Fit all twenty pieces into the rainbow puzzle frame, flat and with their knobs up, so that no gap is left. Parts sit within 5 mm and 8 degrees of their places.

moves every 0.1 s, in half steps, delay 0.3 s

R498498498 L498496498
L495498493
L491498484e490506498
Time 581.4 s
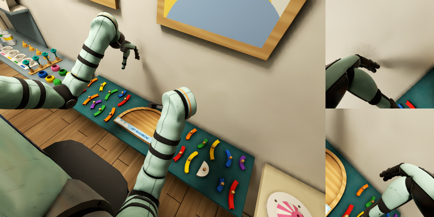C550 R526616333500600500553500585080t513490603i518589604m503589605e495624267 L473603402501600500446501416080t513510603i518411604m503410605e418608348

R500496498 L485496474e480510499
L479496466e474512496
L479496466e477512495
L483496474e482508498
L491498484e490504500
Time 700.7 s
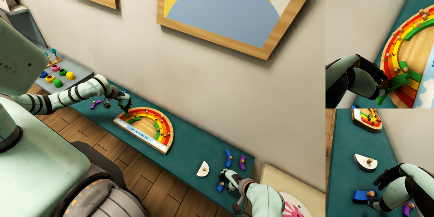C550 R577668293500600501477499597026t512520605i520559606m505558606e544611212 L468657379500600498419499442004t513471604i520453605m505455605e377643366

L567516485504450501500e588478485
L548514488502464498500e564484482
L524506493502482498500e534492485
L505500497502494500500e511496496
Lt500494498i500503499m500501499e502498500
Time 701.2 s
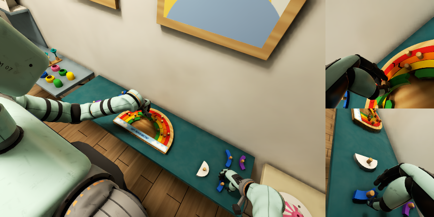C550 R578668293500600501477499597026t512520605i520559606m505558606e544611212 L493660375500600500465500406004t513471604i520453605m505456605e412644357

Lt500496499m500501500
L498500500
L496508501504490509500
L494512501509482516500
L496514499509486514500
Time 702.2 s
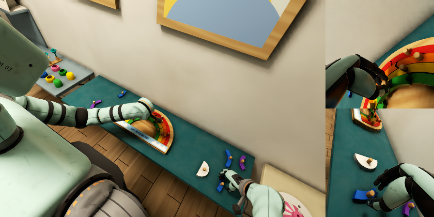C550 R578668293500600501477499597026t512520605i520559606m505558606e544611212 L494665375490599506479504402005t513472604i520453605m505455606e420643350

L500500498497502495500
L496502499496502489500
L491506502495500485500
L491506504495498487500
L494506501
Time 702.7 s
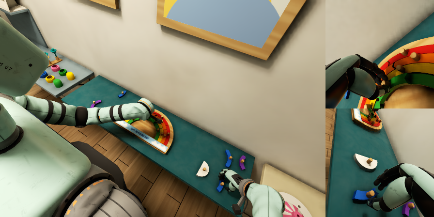C550 R578668293500600501477499597026t512520605i520559606m505558606e544611212 L495667375493600505478503403005t512471604i520453605m505455606e420643351

L496506499498500498500t501495498
Lt501494498i499504499m500502499
Lt501494498i498505498
Li498506498
Lt502494499i498507498m500502499
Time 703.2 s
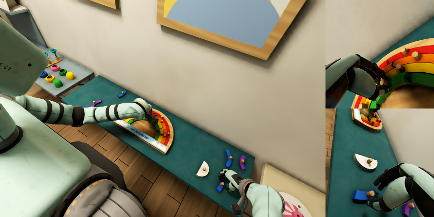C550 R578668293500600501477499597026t512520605i520559606m505558606e544611212 L494669375501600502478502402004t512470604i521452605m505456605e416645353

L496496499
L496488499e503496505
L496478499t502495499i499506498m500501499e507496504
L496474499t502496499e509498498
L497476497m501500500e509498496
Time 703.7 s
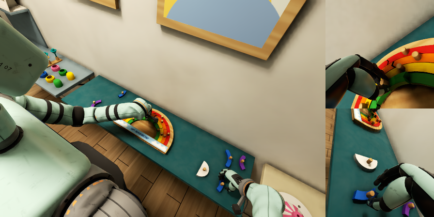C550 R578668293500600501477499597026t512520605i520559606m505558606e544611212 L494669375501600502478502402003t512470604i520452606m505456605e415645353

L496482499
hold
hold
L498498500
L498498498503500503500
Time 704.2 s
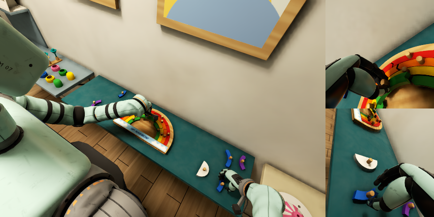C550 R578668293500600501477499597026t512520605i520559606m505558606e544611212 L494663375501600502478502402004t512471604i520452606m506457605e417644353

L498500498520496513500
L501504496532494520500
L501508496525496516500
L498510498510498509500
L498510500502500502500
L500508500500502500500m499499500
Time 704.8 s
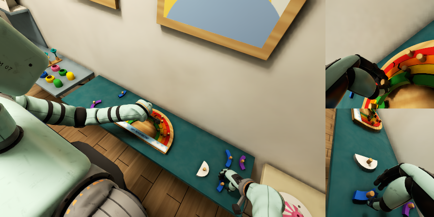C550 R577668293500600501477499597026t512520605i520559606m505558606e544611212 L494664375494599511480510403004t513471604i520452606m506457605e420644351

L502502498500504500500
L503498497498504498500
L498500498497502493500
L494504501496500489500
L491506502495500487500
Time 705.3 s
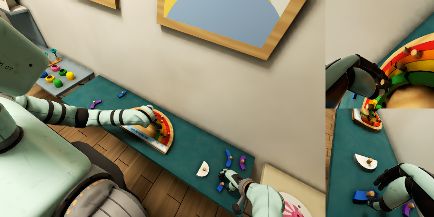C550 R577668293500600501477499597026t512520605i520559606m505558606e544611212 L494667375488597519479517404004t513471604i520452606m505456605e421643351

L491506504495500487500e480500516
L493504503496498491500e489498514
L496502501
L498500500500500500500
hold
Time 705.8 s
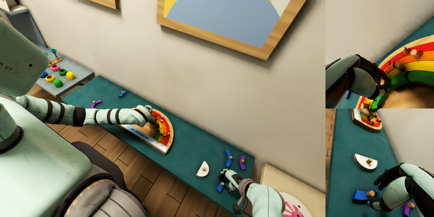C550 R577668293500600501477499597026t512520605i520559606m505558606e544611212 L494669375497599516480515403004t512471604i520453606m505456605e416644353

L498498500
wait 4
L498498502
hold
hold
L496496499t502496499i499504499m500501500
L496494499t501499500i500501500m500501500
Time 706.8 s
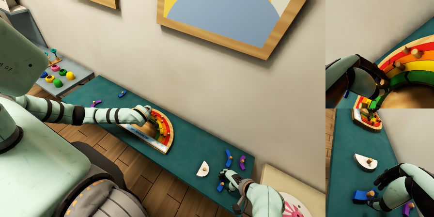C550 R577668293500600501477499597026t512520605i520559606m505558606e544611212 L494670376498599515480515403004t512471604i520453605m505455605e416644354

Lt500501500i500499500m500499500
Lt500501500m500498500
Lt500502500i500498500m500497500
L498496500t500502500i500497500m500497500
Lt500505500i500494500m500493500
L498492500t500508500i500491500m500489500
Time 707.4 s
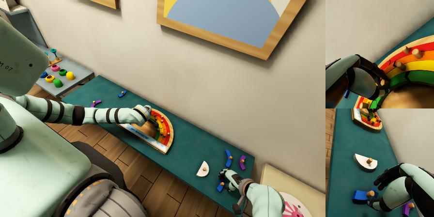C550 R578668293500600501477499597026t512520605i520559606m505558606e544611212 L494669376498599515480515403007t512473605i520451606m505454605e416644354

L500478500t500505500
L500466500m500494500
L495462505500498500500
L487464511
L479478522498494498500
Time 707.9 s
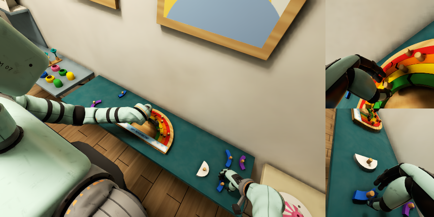C550 R578668293500600501477499597026t512520605i520559606m505558606e544611212 L494667376499599515480515403024t512480605i521443606m505444605e416644354

L468492534498488498500
L451498552497484497500e471502518
L437496570495480497500e461502526
L424496583493474496500e457502525
L416498591493472496500e455500525
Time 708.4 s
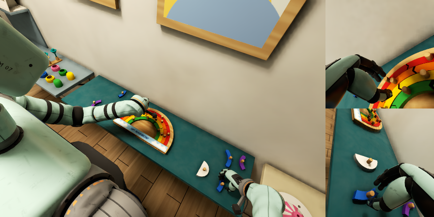C550 R578668293500600501477499597026t512520605i520559606m505558606e544611212 L490661381499599514486514402026t512480605i521441606m505442605e415645353

L413500593495472497500e454496529
L416506591494472499500e458492531
L421512587492474498500e462488530
L431516577494476499500e465486527
L446516557496482499500e475488521
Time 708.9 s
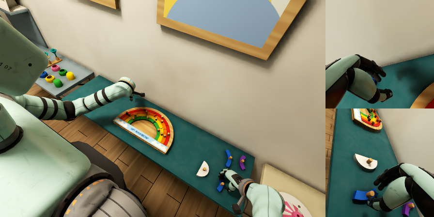C550 R577668293500600501477499597026t512520605i520559606m505558606e544611212 L469661404500600507510507401026t512480605i521441606m505441605e402645361

L461514538498488500500e482490514
L480508518500494500500
L493500505
hold
hold
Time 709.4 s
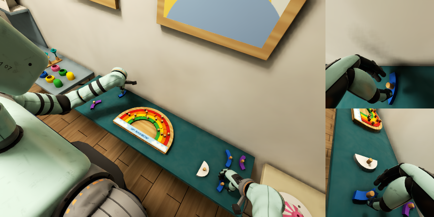C550 R577668293500600501477499597026t512520605i520559606m505558606e544611212 L452666423500600501529501404026t512480605i521441606m505441605e394642367

R498504502t500506500i500494500m500494500
R497512503500502500500
R498512502t500506500i500493500m500494500
R498510500t500505500i500493500m500494500
R497506497t500505500i500493500m500494500
R497502497t500505500i500493499m500494499
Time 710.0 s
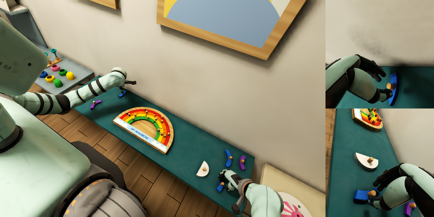C550 R577669293500600501477499597021t512522605i520556606m505556606e544612213 L452666424500600502530501404026t512480605i521441606m505441605e393642367

R498500500t500505500i500493499m500493499
R500498500t500503499i500498499m500498499
Rt501508497i499497499m500497498
R498492498t501510496
R498478500
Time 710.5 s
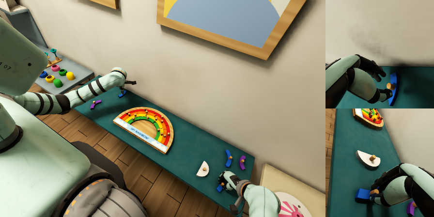C550 R577672293499600501478499597006t513528605i520547606m505547606e543614213 L452666424500600502529501404026t512480605i521441606m505441605e393642367

R496466501t501508497i499496498m500496498
R481454512500498500500t501507498i498495498
R464446525500494500500
R445452543500492500500
R429462558500490500500
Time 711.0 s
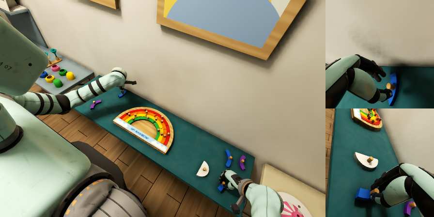C550 R578669293500600501478499597004t513530604i521547606m506547606e544611212 L452666424500600502529501404026t512480605i521441606m505441605e393642367

R419476568500486500500
R409490574500486500500
R407496573502486502500e516534555
R408496571502486502500e513542560
R404496570502486500500e513542569
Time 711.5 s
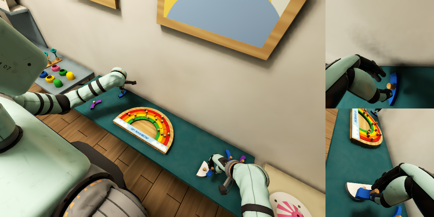C550 R562658306500600500469500595004t513529604i520546606m506547605e548605216 L452666424500600502530501404026t512480605i521441606m505441605e393642367

R404496570502484500500e509544578
R405496573502484500500e505546587
R405494575502486500500e499544596
R405496575502486500500e491542601
R408498571502486500500e483538601
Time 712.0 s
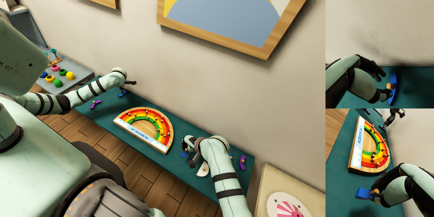C550 R539658324500600500458500591004t513529604i520546606m506547605e552615234 L452666424500600502529501404026t512480605i521441606m505441605e393642367

R415504567500486500500e476536595
R423510560500488500500
R440512546502492500500
R458512531502494500500
R478506515
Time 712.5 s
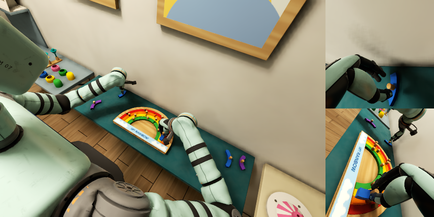C550 R512659346500600500445500583004t513529604i520546606m506547605e549626261 L452666424500600502530501404026t512480605i521441606m505441605e393642367

R493500503t499507498i500497499m499497499
Rt499505498m499498499
hold
hold
hold
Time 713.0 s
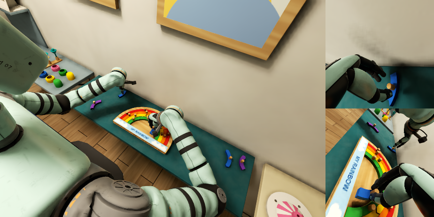C550 R502662354500600500441500581004t513529604i520546606m506547605e545630271 L452666424500600502529501404026t512480605i521441606m505441605e393642367

R504508499506496508500
R506516499511494513500
R504518499508496510500t501506499m500497499
R500518498
R498516498
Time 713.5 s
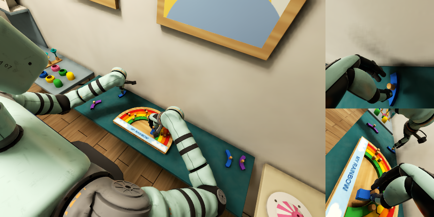C550 R502662354499600501441499580004t512529604i520546606m505547605e544631269 L452666424500600501530501404026t512480605i521441606m505441605e393642367

R498514498t501507498m500496498
R501512494i499496499
R505508489
R506506491
R503504497i499496498
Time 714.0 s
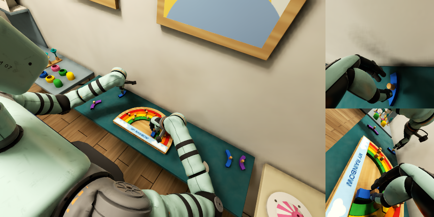C550 R503668354493600505439491579004t512530604i520546606m505547606e542634266 L452666424500600501529501404026t512480605i521441606m505441605e393642367

hold
hold
Rt500506498i499497499m500497499 L500508498500498500500t500496500i499505499m500502500
R498496500t500502500i500499500m500499500 L500516498t500494500i499507499m500505500
Rt500499500i500501500m500501500 L500516498i500506500
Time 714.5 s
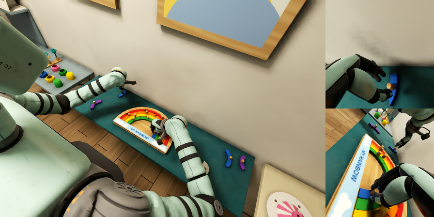C550 R504670353493600505439491579004t513530604i521546605m505547605e542635264 L452666424500600502529501404026t512480605i521441606m505441605e393642367

Rt500499500i500501500m500501500 L498514500t500495500i500504500m500505500
Rt500498500i500502500m500502500 L498508500t500495500i500505500m500505500
R498496498t500498500i500503500m500503500 L498502498t500495500i500505500m500505500
Rt500494500i500507500m500506500 Lt500495500i500505500m500505500
R498492498t500492500i500510500m500509500 Lt500495500i500505500m500505500
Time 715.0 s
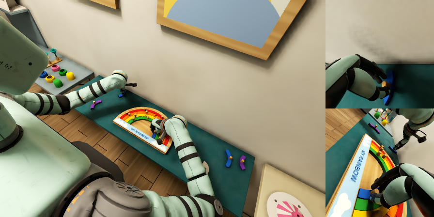C550 R504670353493600505439491579007t512528605i521547606m505548606e542635264 L452671424500600501530501405014t512474605i520448605m505447605e393642367

R498478498t500494500i499508500 Lt501498499i500502499m500501499
R500464498 L498494498t501494497i499503498m500502498
R502462498 L498480498t501491496i499504498m500503498
R509470496498502500500 L498466498500502500500t501491497
R523482491498504500500 L502456490500516500500
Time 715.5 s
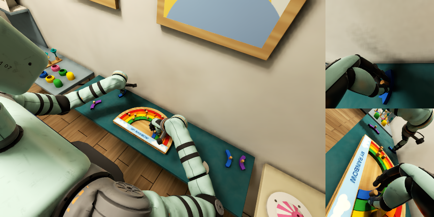C550 R504668353493600505439491579023t512521605i521557605m505557606e543634265 L452671424500600501530501405005t512470605i521453606m505452606e393643367

R538490486500506500500e509494479 L506450481500532500500t501493498e480490516
R559494476498510500500e512490466 L513452472500550500500e464484523
R577498470498514498500 L518462465500566500500e451480526
R592498468498516498500 L520478459498580500500
R603500464497516497500 L521492453498588500500
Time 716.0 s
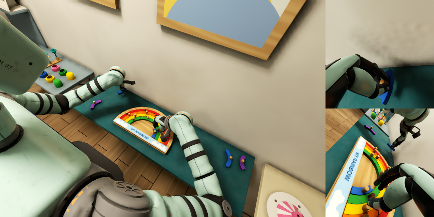C550 R510662351493600505441492580026t512520605i520558606m505559606e547630263 L453662422501600502518501402004t513469604i521453605m505451605e391642368

R609498461497518497500 L523496454498590500500
R612496460497518497500 L523498454498592500500
R609498461498518498500e506480464 L523498452498592500500
R607500463498518498500e502486472 L525496452498592500500
R607500463497518497500e504484482 L525496452498592498500
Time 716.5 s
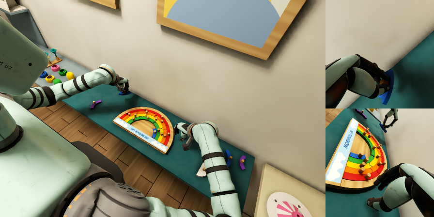C550 R536662342495600503454495589026t512520605i520558606m505559606e552622249 L459657410500600501446501416004t513469604i521453605m505451605e376636374

R607498465497518497500 L523498454497592497500
R603500464497518495500 L523496454496590499500e529486517
R600504465497518495500 L525494452498590500500e545490517
R595508468498516498500 L525496452498592500500e558486517
R584512472498514498500 L523496452498592500500e566484515
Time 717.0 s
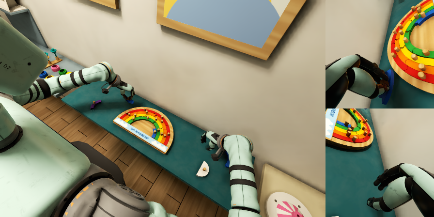C550 R567662332497600502470497595026t512520605i520558606m505559606e553617241 L465658396500600500401500489004t513469604i521453605m505452605e373629378

R564516480499512496500 L521496453498590500500e573482513
R544518486499508496500 L521496453498592500500e582478510
R522510493498504498500 L521498453500592500500e587476505
L521500453500590500500
L520504455500582500500
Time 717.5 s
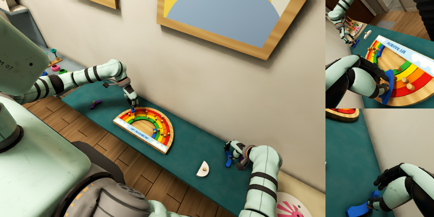C550 R592666324499600501484499599026t512520605i520558606m505559606e554616243 L471657383500600499427500569004t513469604i521453605m505452605e388625382

L519510461500572502500
L515512471500556502500
L509512479500540500500
L500508490500520500500
L497500495
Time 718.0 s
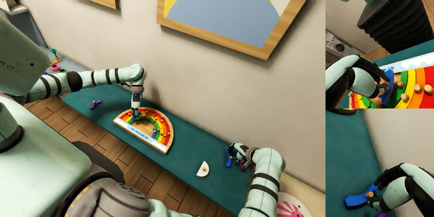C550 R595668323499600501485499599026t512520605i520558606m505559606e554617245 L477659373500600499494501600004t513469604i521453605m505452605e410619382

hold
L498496500502500498500
hold
L498498500500500500500
hold
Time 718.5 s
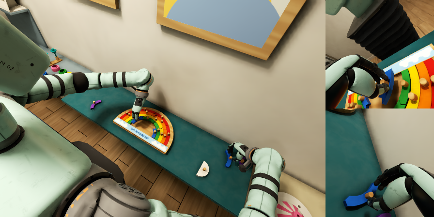C550 R595668323499600500485499599026t512520605i520558606m505559606e554616244 L479661369499600499519501598004t513468604i521453605m505452605e416618380

hold
hold
L496496499
L496502501496502501500
L494512507491504504500t500494498i498505498m500504498
L494516507490504506500
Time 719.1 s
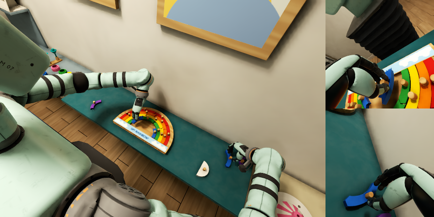C550 R595668323499600501485499599026t512520605i520558606m505559606e554617245 L479661369499600500519501598004t513468604i521453605m505452605e416618380

L496516501
L496514499
L496514499
L494512499
L488508499500498498500
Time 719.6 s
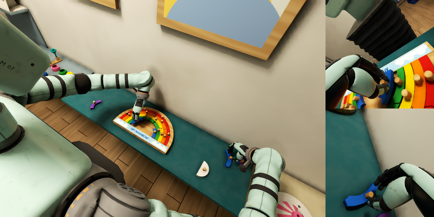C550 R595668323499600500485499599026t512520605i520558606m505559606e554617245 L478665370495600494521507597004t512469604i520453605m505452605e418618378

L485506501
L489506502
L496502501
hold
L498498498
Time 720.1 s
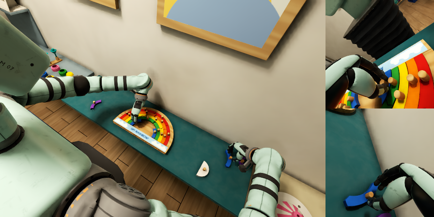C550 R595668323499600500485499599026t512520605i520558606m505559606e554617245 L476669371496600494520507598004t512469604i520453605m505452605e416621378

hold
hold
R498506500t500506500i500494500m500494500 L496496499t500497499i499502499m500502499
R498514498 Lt500499500i500499500m500500501
R498514498t500506500i500494500m500494500 L496496499t500501500m500499500
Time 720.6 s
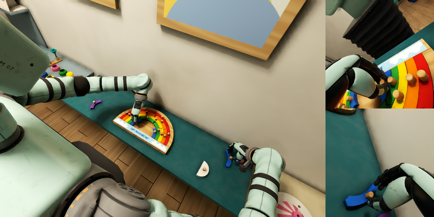C550 R595668323499600501485499599026t512520605i520558606m505559606e554617245 L476669371496600494520507598004t512469604i520453605m505452605e416621378

R498512498t500505500i500494500m500494500 Lt500502500i500499500m500498500
R498506500t500505500i500494500m500494500 L498496500t500502500i500498500m500498500
R498500500t500505500i500494500m500494500 Lt500503500i500497500m500497500
Rt500505500i500493500m500494500 Lt500508500i500491500m500492500
R497496497t500502499i500497499m500498499 L496492499t501507500
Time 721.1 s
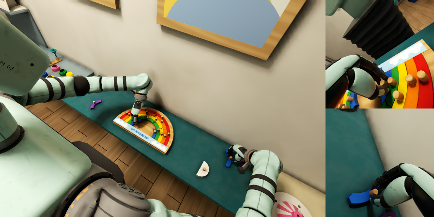C550 R595672322499600501485499599010t512527605i520550606m505550606e553618245 L476669371496600494520507598008t512471604i520451605m505450605e416621378

Rt501506498i499496498m500497498 L496478499i500494500
R496492499t501510496i498495497m500496497 L496466499
R498480500i499498498m500497498 L494464501500496500500t500501500
R494466501t502510497i499498498 L489470504500492502500t500501500
R475454511500492500500i499498498 L480482508500482502500
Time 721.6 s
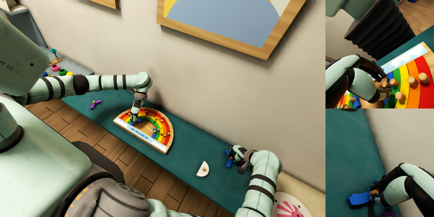C550 R595672322499600501485499599005t512528605i520545606m505546606e553619245 L476667371496600494520507598023t513479604i520443605m505442605e416620379

R454446520500484500500i499498498 L468492513502468500500
R429450531500476500500i500498498 L454498520502452500500e424526509
R407460540500468500500i500498498 L440498527502438502500e403530504
R390476549500462500500i500498498 L431498531502428502500
R381492555500458502500i499498498 L426498535503420503500
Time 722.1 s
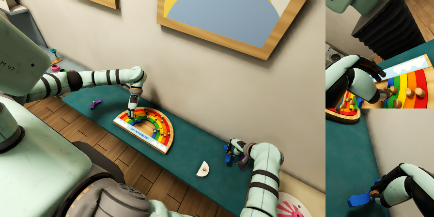C550 R589662326500600500477500597004t512529605i520545606m505546605e555615244 L471661373497600495501505600025t513480604i520442605m505442605e408619383

R378498558500456502500i499498498 L422498536503418503500
R380498559502454502500i499498498 L422498536502418500500
R378496556502456502500i499498498 L423498534502418500500e382510461
R377496554500456500500i499498498 L423498532504418501500e391504455
R377496552500456500500i499498498 L423498532504418501500e399494450
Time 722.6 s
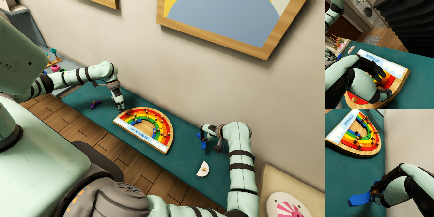C550 R558658341500600500443500582004t512529605i520545606m505546605e555616251 L452661382498600496433502574025t513480604i520442605m505442605e375625382

R379498554500456502500i499498498 L423498532502418500500e407488448
R379502554502456502500t503509498i499498498 L425502532502416500500e420490445
R383502553502458500500t503509497i499498498 L429508531502418500500e435496442
R390504551500462500500i500498498 L434512528502424500500e451504444
R402508543500466500500i500498498 L441516525502434500500
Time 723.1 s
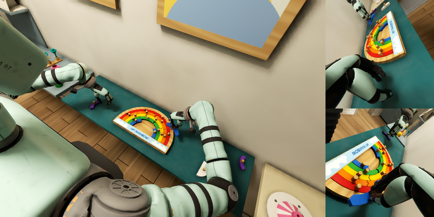C550 R524659356500600499414500550004t512529605i520545606m505546605e550621273 L432661391500600498400500503025t513480604i520442605m505442605e344624369

R425508532502472500500i500498498 L452518520502448500500
R448508521502480500500i499498498 L466516515502462500500
R473506510i499498498m500498499 L484510507502480500500
Ri499498498
Rt502507498i499499498m500499499 L501498496502500502500
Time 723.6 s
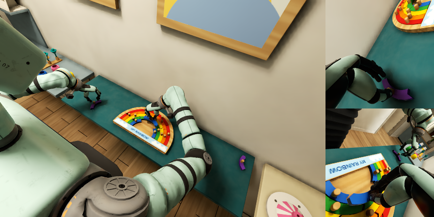C550 R498661369500600499402500520004t513529604i520545606m505546605e538623295 L416666399502600499418501443025t513480604i520442605m505442605e331625354

hold
Rm500498500
Rt501506499i499496498
R501496496 L501496496
L503496495
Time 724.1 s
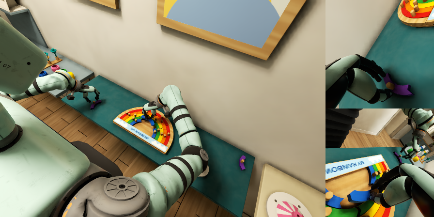C550 R496662370500600500402500518004t514530604i520547606m505547605e535623298 L415667400501600500421501439025t513480604i520442605m505442605e330626352

R503498497
hold
Rt499506498m500497498
hold
R501502496506486510500t499507498
